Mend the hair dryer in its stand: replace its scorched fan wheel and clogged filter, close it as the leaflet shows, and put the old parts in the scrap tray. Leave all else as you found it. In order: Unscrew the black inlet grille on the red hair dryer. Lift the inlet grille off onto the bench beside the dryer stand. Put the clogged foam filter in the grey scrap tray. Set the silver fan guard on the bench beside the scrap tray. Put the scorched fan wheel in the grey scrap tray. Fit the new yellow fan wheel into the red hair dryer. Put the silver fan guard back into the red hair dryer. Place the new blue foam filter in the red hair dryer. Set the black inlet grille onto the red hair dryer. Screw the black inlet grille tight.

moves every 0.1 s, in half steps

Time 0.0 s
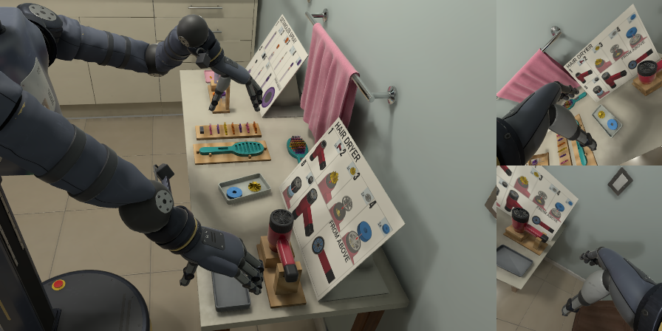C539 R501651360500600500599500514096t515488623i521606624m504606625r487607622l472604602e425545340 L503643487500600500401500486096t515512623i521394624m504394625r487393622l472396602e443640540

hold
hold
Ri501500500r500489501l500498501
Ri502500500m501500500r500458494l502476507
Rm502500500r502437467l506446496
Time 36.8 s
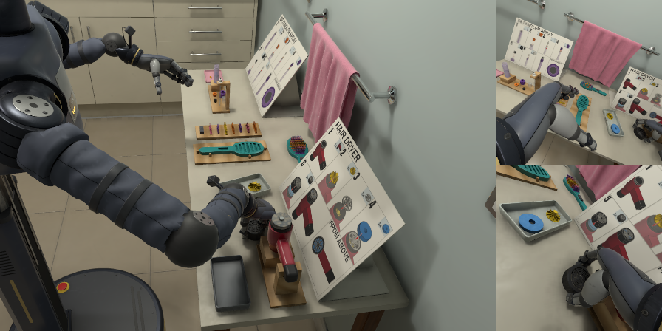C539 R522722454500600500573500569061t515508625i524583626m507584625r489543556l478542551e488636367 L454664547555558440427500432096t515512623i521394624m504394625r487393622l472396602e332657545

R500478500t500497500r500499504l501498505
R502460498r500498507l500499504
R500438498r500499504l501499503
R500422498r500501503l500500502
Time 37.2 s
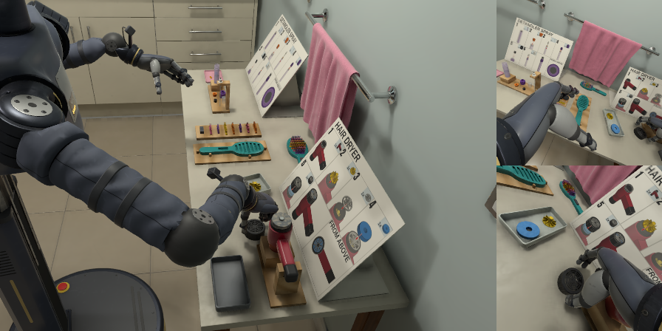C539 R522716454500600500573500568068t515505625i524588625m507588625r490541562l478540555e489632365 L454664547555558440427500432096t515512623i521394624m504394625r487393622l472396602e332657545

R503410492498498500500t500501500r500500502e508444479
R509406485r500500502l501500502e505438474
R517410475500496500500l501500502e498440467
R523416465r500500501
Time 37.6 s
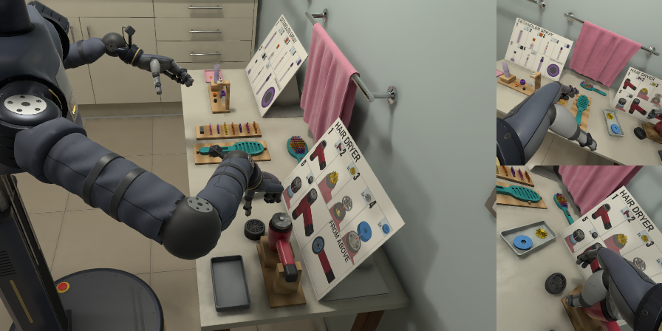C539 R524694451500600500572500569068t515505625i524588625m507588625r490541565l479539558e489619359 L454664547555558440427500432096t515512623i521394624m504394625r487393622l472396602e333657545

R531428451500496502500r500499501l500500501
R537444440
R540470436500498500500
R539490440500498500500
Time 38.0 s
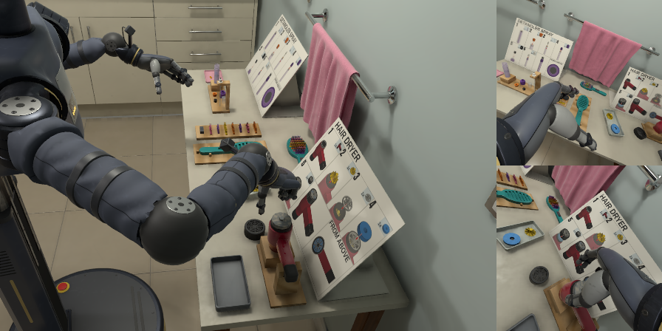C539 R530682440500600500571500571068t515505625i524588625m507588625r490540566l478539559e485611349 L454664547555558440427500432096t515512623i521394624m504394625r487393622l472396602e333657545

R528512456
R517528475e495502493
R508532489
R502524498
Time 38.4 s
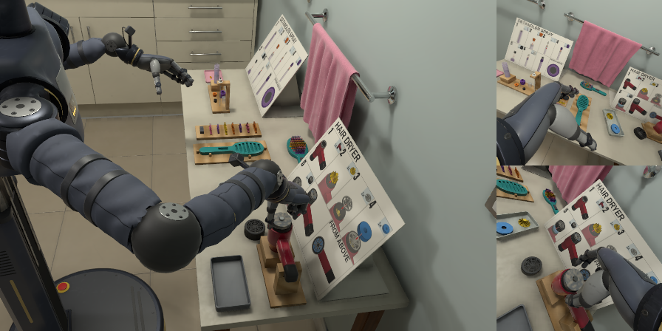C539 R536686432500600500570500571068t515505625i524588625m507588625r490540566l478539559e483612347 L454664547555558440427500432096t515512623i521394624m504394625r487393622l472396602e333658546

R500514500
hold
hold
hold
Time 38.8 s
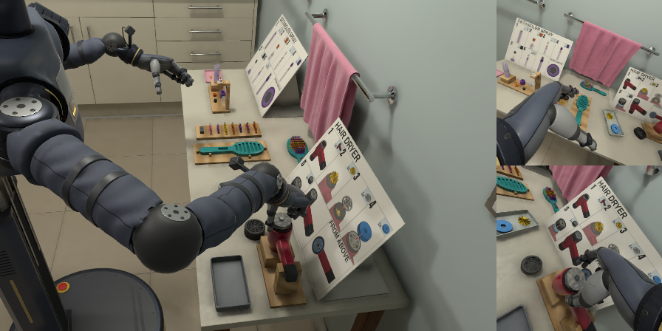C539 R536688432500600500570500571068t515505625i524588625m507588625r490540566l478539559e483613348 L454664547555558440427500432096t515512623i521394624m504394625r487393622l472396602e333658546

R500500500500498500500t500504500i500495500m500495500
R500500500500496500500
R500500500500494500500i500495500m500495500
Rt500503500i500495500m500495500
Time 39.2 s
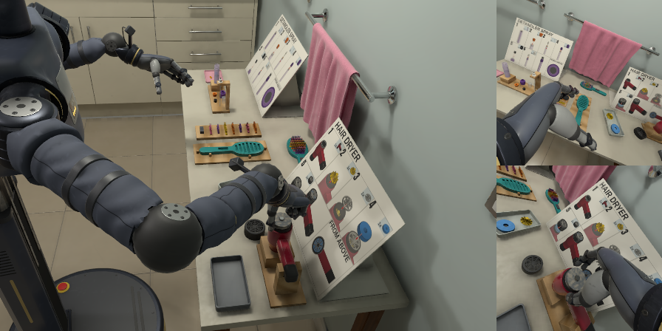C539 R536688432500600500568500573059t515509625i524583625m507583625r490540566l478539559e483612348 L454664547555558440427500432096t515512623i521394624m504394625r487393622l472396602e333658546

R500500500500496500500t500503500i500495500m500495500
R500502500500496500500t500504500i500495500m500495500
R500502500500494500500t500504500i500495500m500495500
Rt500504500i500495500m500495500
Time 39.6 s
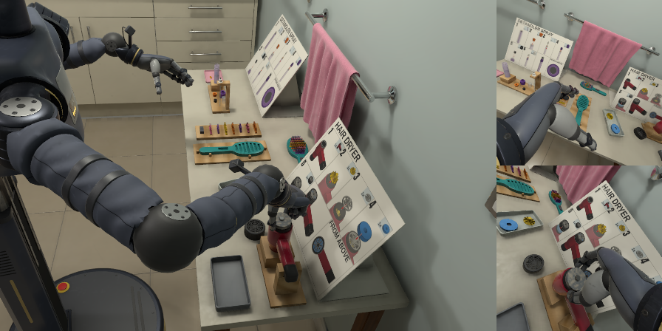C539 R536688432500600500566500575049t515513625i524577626m506577625r490540566l478539559e483612348 L454664547555558440427500432096t515512623i521394624m504394625r487393622l472396602e333658546

R500500500500496500500t500504500i500495500m500495500
R500500500500496500500t500505500i500499500m500501500
R498498500t500501500i499499500m500499500
R498490500500498500500t500506499i499496499m500497499
